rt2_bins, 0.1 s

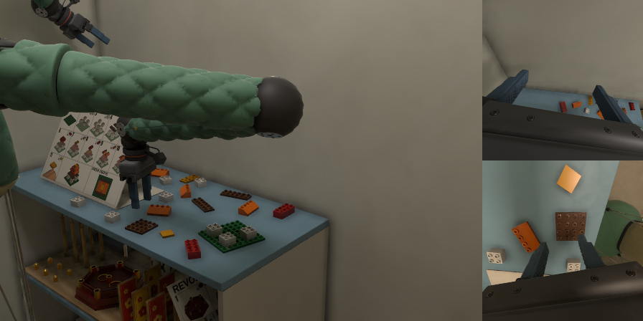R 466 -155 75, 1 -3 -100, -93 -38 0, 50. L 705 380 439, 75 -18 -64, -8 -98 18, 110. Base. Camera -312 -1281 643, 68 66 -32, 69 -72 -1

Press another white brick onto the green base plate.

0 121 143 126 129 129 115 138 128 128 128 128 128 128 0 128 128 128
